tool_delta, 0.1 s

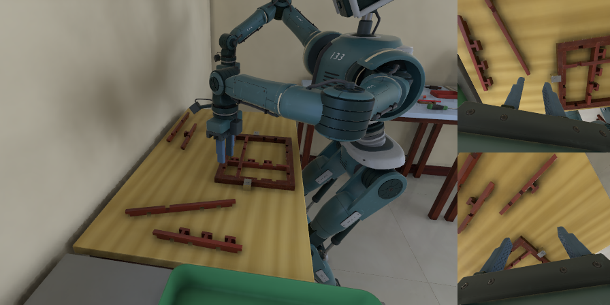R -1 368 1185, 0 100 0, 64 0 77, 86. L -9 387 653, 0 100 0, 52 0 86, 35. Base. Camera 548, 0 50 86, 100 0 0

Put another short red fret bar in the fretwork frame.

R514503515500500517496 L510487506500500490500 B500500500
